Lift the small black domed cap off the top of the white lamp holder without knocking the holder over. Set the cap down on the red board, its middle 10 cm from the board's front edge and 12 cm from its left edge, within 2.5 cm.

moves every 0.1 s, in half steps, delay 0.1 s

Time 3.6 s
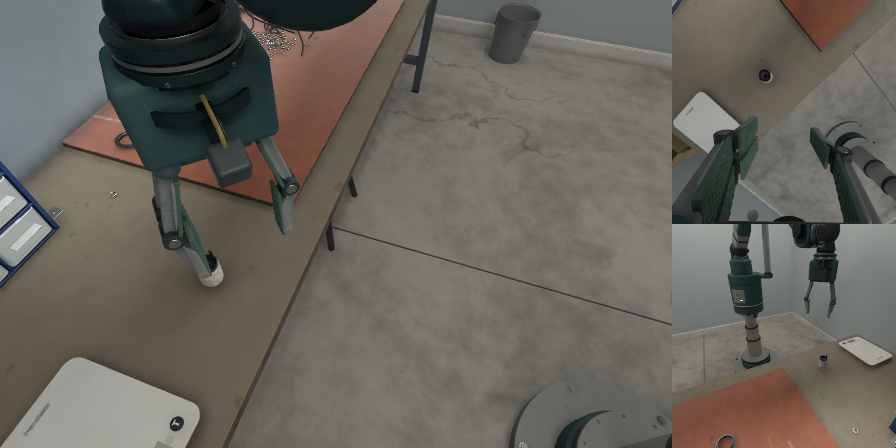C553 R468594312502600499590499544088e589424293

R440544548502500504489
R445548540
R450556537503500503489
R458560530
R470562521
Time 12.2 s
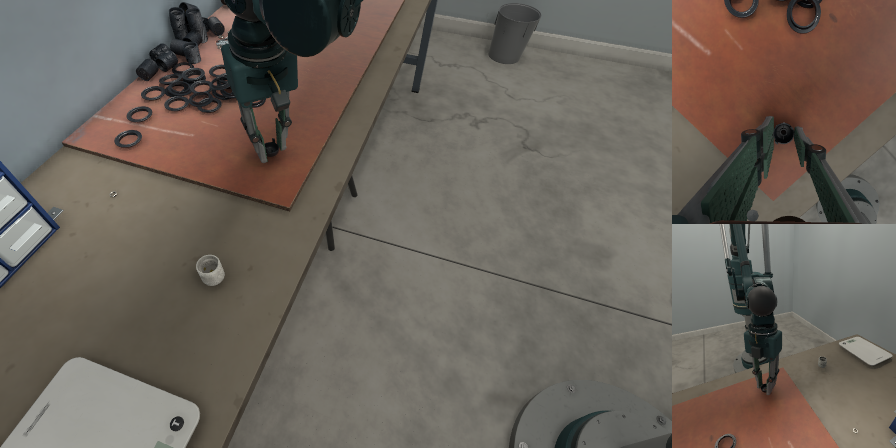C553 R463640401495599510590500544035e573466338

R500506500
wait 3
R500502500
hold
R500502500
hold
hold
R500502500498500501531
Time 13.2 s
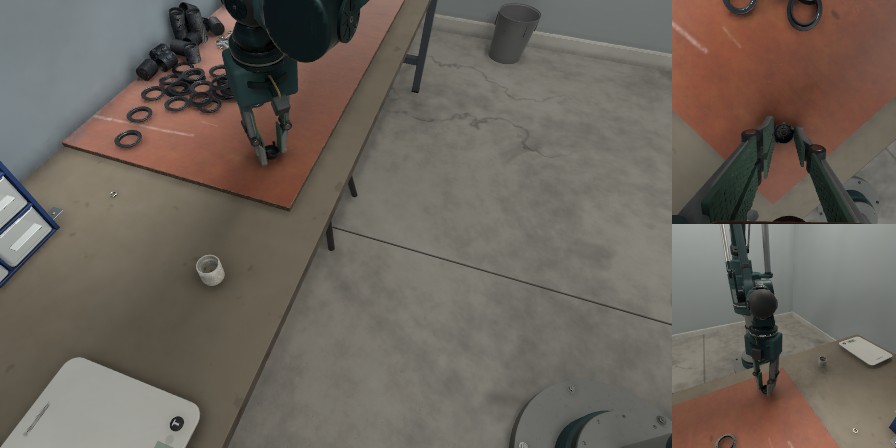C553 R463641401495599510590500544035e573466338

hold
hold
hold
hold
hold
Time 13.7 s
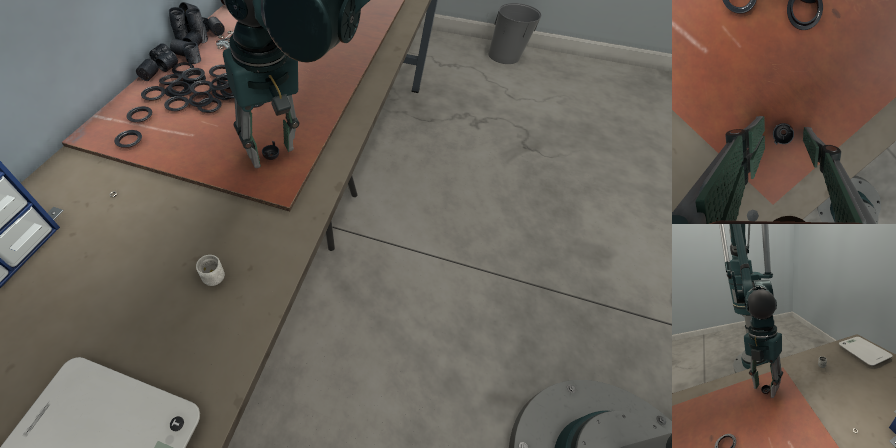C553 R463641401495599509590500544066e573467338

R500496500500500500506
R498488501
R498476501500500500515
R500464500
R502450499500500500518
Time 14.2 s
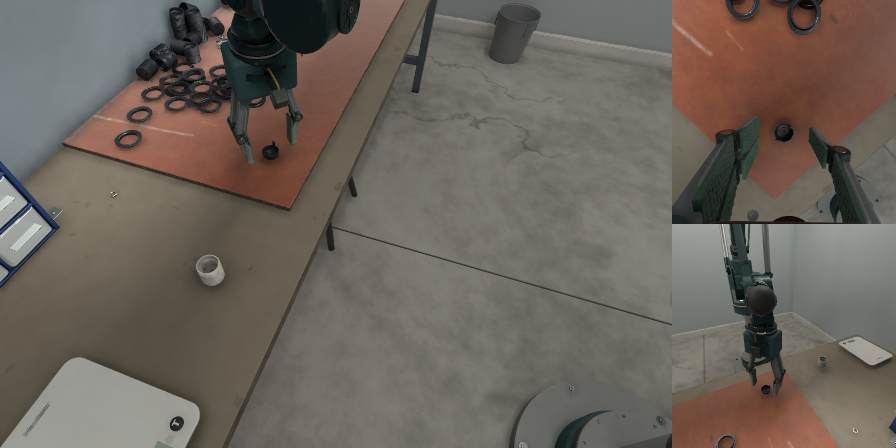C553 R463637401495599509590500544087e574465338

R506440498
R509436494500500500519
R511436491
R518438486500500500519
R525442481
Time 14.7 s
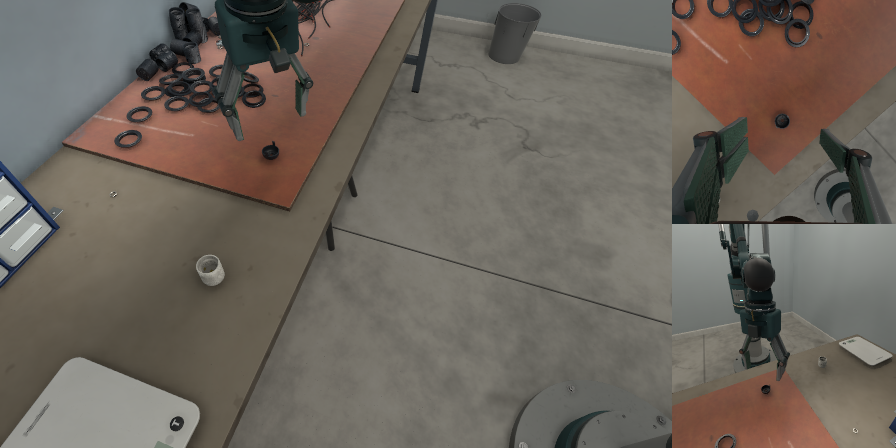C553 R466618399495599509590500544130e581450334

R528450480502500499518
R528460480
R526472483499500498519
R519484488
R510492494
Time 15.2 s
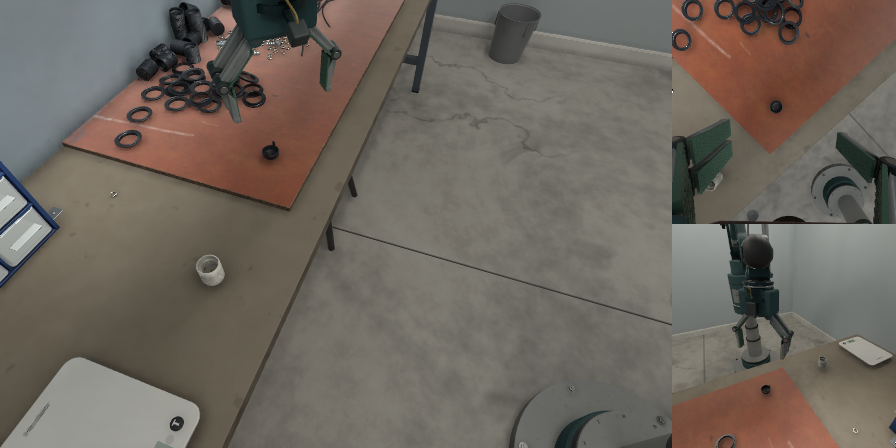C553 R473608394495599510590500544164e587440330

hold
R500500500
hold
hold
hold
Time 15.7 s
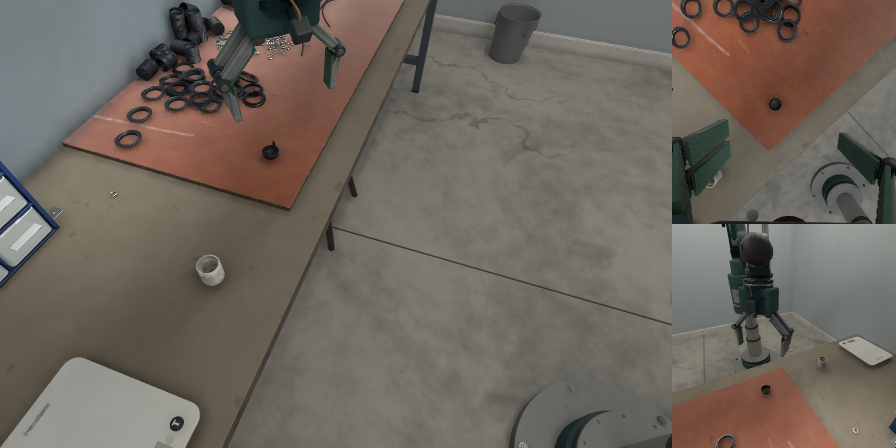C553 R474607394496599509590500544164e588438329

hold
hold
hold
hold
hold
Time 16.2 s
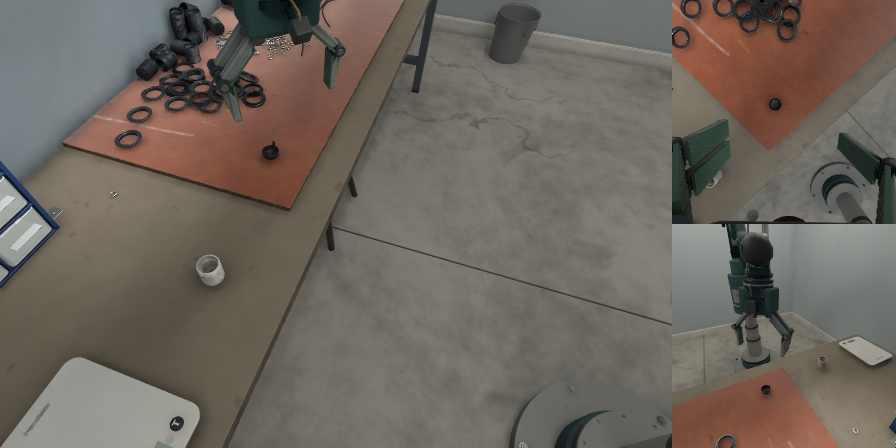C553 R474607394496599509590500544164e588438329

done
